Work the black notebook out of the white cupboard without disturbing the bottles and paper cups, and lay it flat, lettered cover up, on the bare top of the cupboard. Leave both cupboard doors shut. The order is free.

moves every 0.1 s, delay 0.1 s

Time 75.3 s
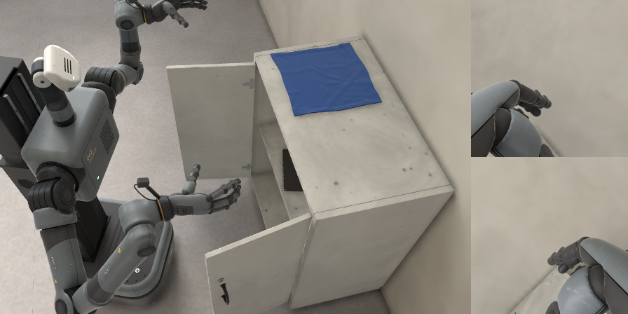C555 R488739403551514585586492450096t517487622i529606624m506607625r482607621e392801343 L465725553590506456456512411096t517513622i529394624m506393625r482393621e395811573

hold
R509504492497499501500t500505502i499494501m500494500r501494500
R524510480493497502500t500511502i499489501m500488500r501488500
R535515472491496502500i499489501m500488500r501488500
R538516469490497503500t500510500i499488500m500488500r501489500
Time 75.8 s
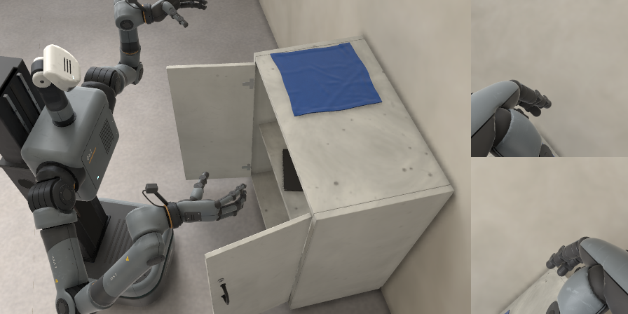C555 R494742398548521585588490453086t517495624i528597625m506598625r483598621e394800343 L465725553590506456456512411096t517513622i529394624m506393625r482393621e395811573

R536516470490497504500t500510500i499488500m500488500r501488500
R534515470490496505500t500510500i499489500m500488500r501488500e522489504
R534516468490496506500t500511500i499489500m500488500r501488500e525486505
R535517468489497508500t500510500i499488500m500488500r501488500e525480504
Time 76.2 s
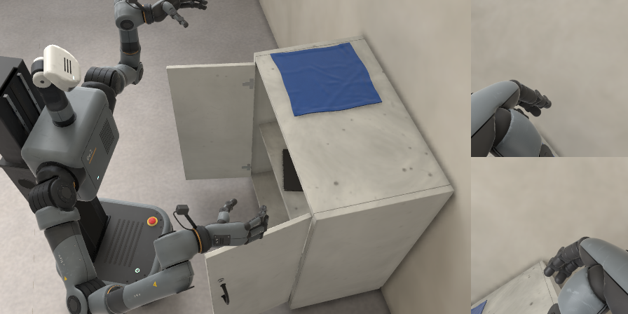C555 R510750384540537584592490461060t517507624i527583625m506584625r484583621e402796344 L465725553590506456456512411096t517513622i529394624m506393625r482393621e395811573

R534517468489497510500t500509500i499488500m500488500r501488500
R533516467490497511500t500509500i499488500m500488500r501488500
R524511475493498508500t500510500i499494500m500495500r500495500
R511505489t500510500i500496500m500495500r500496500
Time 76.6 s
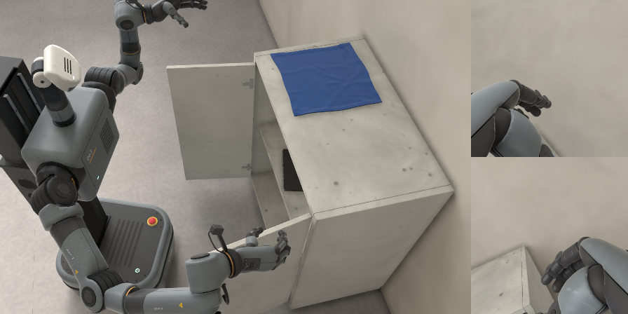C555 R524758371528554579595498468034t517518624i525568625m506569625r485569621e414785346 L465725553590506456456512411096t517513622i529394624m506393625r482393621e395811573

Rt500503499i500496499r500498500
R499499500499501500500t501511497i499491498m500494499
Rt500501500i500499500m500499500
Rt500508499i500498499m500498499
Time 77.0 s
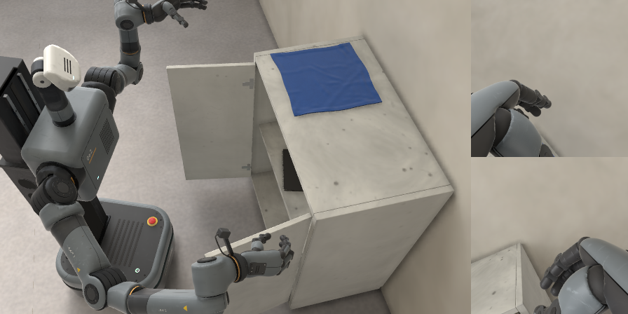C555 R525759369527556578595499468018t518528622i525561624m506564624r486566621e416783347 L465725553590506456456512411096t517513622i529394624m506393625r482393621e395811573

Rt499499501i500504501m500502500
L501499496499502499500
L504498490496505498500e500500500
L507498483493509497500e498500500
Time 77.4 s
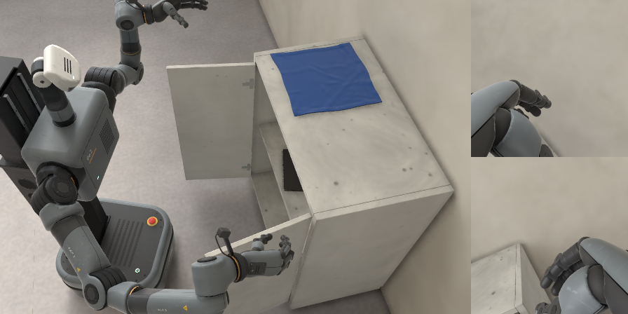C555 R525759369527556578595499468019t517529623i525564625m506565624r486566621e416783347 L466725552589505454454511412096t517513622i529394623m506393625r482393621e396811573

Ri500501500 L508497475489513496500e499501499
L509497468485518496500e499502498
L509496463481522496500e499503498
L507495459475525497500e499503498
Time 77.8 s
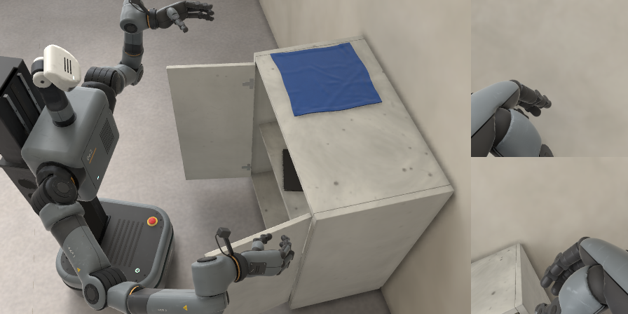C555 R525759369527556578595499468020t517529623i525565625m506566624r486566621e416783347 L469723539576490436436498424096t517513622i529394623m506393625r482393621e395811573

L504493458469528498500e498504497
L501492459463531501500e497505496
L499491464458533504500e497505496
L500491472452534508500e497506496
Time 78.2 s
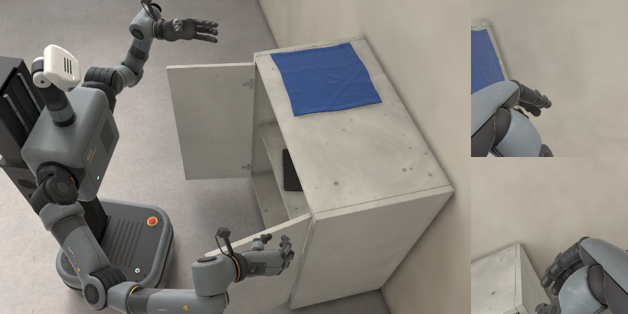C555 R525759369527556578595499467021t517528623i525566625m506566624r486566621e416783347 L469718519540448425409467474096t517513622i529394623m506393625r482393621e394813572

L502492482447535513500e496507495
L507494493443536517500e496507495
L514500504440535521500e495507494
L523510513437533525500e495508494
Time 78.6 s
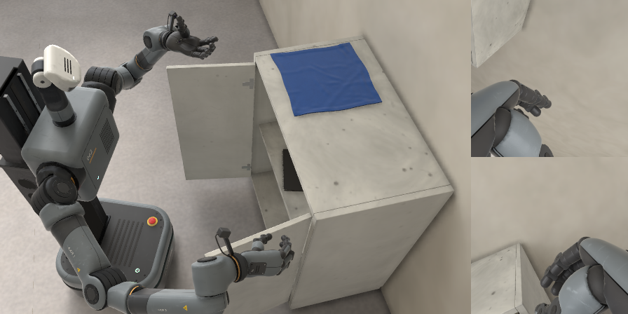C555 R525759369527556578595499467021t517528623i525566625m506566624r486566621e416783347 L471714516528411463422457545096t517513622i529394623m506393625r482393621e393815571

L533522519435531528500e494508494
L540537522434529531500
L544553522435525532500
L544567518436519533500e492506494
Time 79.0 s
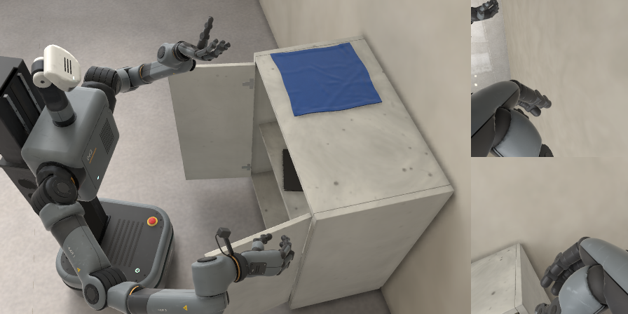C555 R525759369527556578595499467021t517528623i525566625m506566624r486566621e416783347 L487726526564428528467506594096t517513622i529394623m506393625r482393621e391818568

L541580512438514534500e491501499
L533590506441509534500e491502499
L524595500446505533500e492503497
L513596493452500532500e492502498
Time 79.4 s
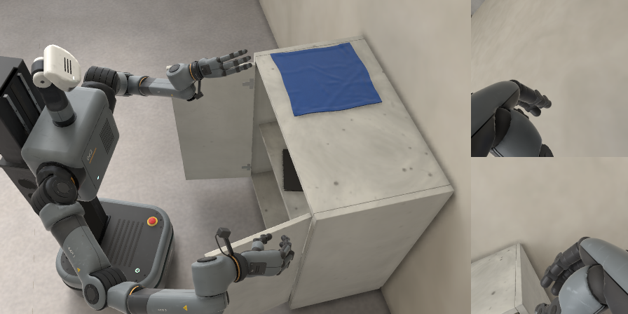C555 R525759369527556578595499468021t517528623i525566625m506566624r486566621e416783347 L505764532589506545464568564096t517513622i529394623m506393625r482393621e388821565

L503594489457496531500e492501498
L494587487463494529500e493501498
L487576486470493527500e494501498
L483565486476492523500e496501498
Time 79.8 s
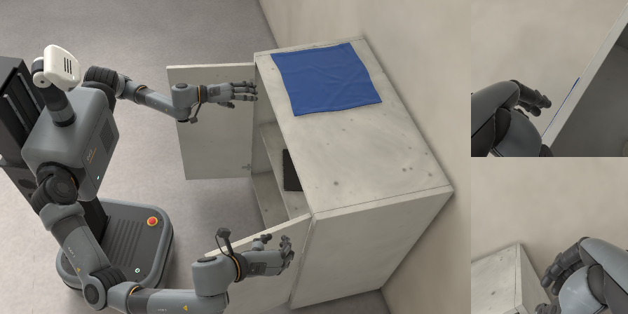C555 R525759369527556578595499467021t517528623i525566625m506566624r486566621e416783347 L505806526571566526430569516096t517513622i529394623m506393625r482393621e384822564

L483553488481492519500e496501499
L485540491486494516500e498501499
L488527493491496511500e499500500
L492515496495498506500e499500500
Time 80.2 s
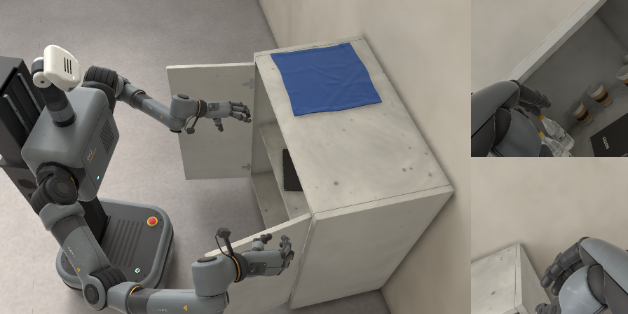C555 R525759369527556578595499468021t517528623i525566625m506566624r486566621e416783347 L498828521548587512413549492096t517513622i529394623m506393625r482393621e382823563

hold
L500500499500500501500
hold
hold
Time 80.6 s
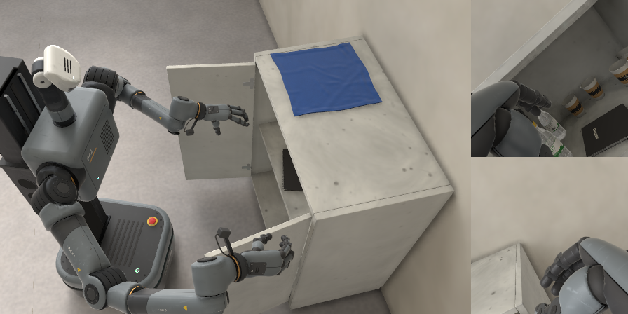C555 R525759369527556578595499468021t517528623i525566625m506566624r486566621e416783347 L496831520544589510412545489096t517513622i529394623m506393625r482393621e382823563

hold
Lt511493502i500495498m500498500
Lt543468500i501488494m500490498r499495498
Lt559438484i503474484m500474492r499488495
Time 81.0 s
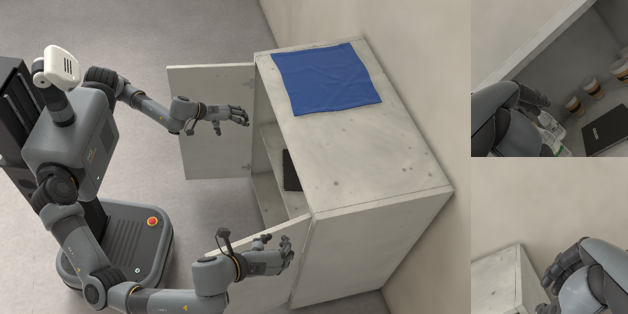C555 R525759369527556578595499468021t517528623i525566625m506566624r486566621e416783347 L496831520544589510412545489096t533504624i530389622m506390624r482392621e382823563

Lt545415464i504468475m500463483r497473485
Lt502413453i503476480r497470481
Lt480441466i501489489m500481485r498482487
Li501495495r499491491
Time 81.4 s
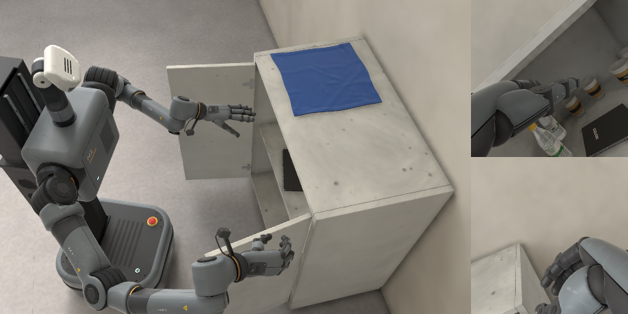C555 R525759369527556578595499468021t517528623i525566625m506566624r486566621e416783347 L496831520544589510412545489031t571405578i533362603m506352607r479361603e382823563

Lm500495494r499495495
Lt495498499r499495495
R500502500 L500502501t498499499i500499499m500499499
R500506500e501506501 L500506501i500499499e499505500
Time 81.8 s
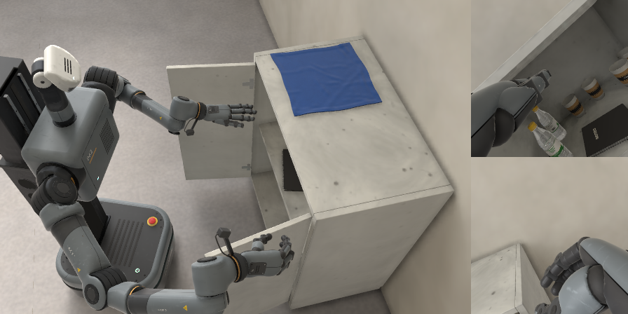C555 R525759369527556578595499467021t517528623i525566625m506566624r486566621e416783347 L496831520544589510412545490027t558397574i533359599m506347601r478356597e382823563

R500511500e501512501 L500511500e500512500
R500517500e500517500 L500517499i500499499e500518500
R500522500e499521500 L500521499i500499499e499520500
R500526500e498524500 L500526500i500499499e497521499
